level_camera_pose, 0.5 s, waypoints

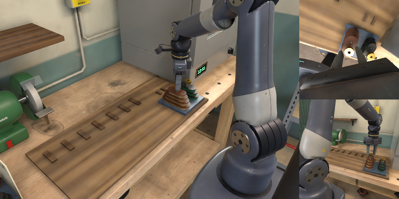R 114 530 860, 0 100 0, 5 0 100, 39. Base. Camera 1536, 0 58 82, 100 0 0
R529632465500600500505500600039 B500500500

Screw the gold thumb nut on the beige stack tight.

R529632465500600500415500553039
